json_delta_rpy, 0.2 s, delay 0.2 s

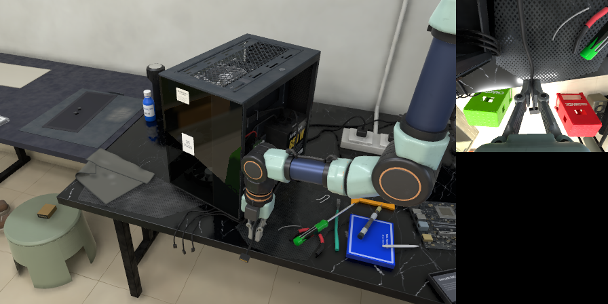R -59 273 44, 0 0 -100, 35 -94 0, 5. Base. Camera -587 -169 789, 57 59 -58, 73 -69 1

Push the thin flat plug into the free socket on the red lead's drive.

{"arm": {"position": {"x": 22.6, "y": 8.3, "z": -4.2}, "grip": 0.00}}
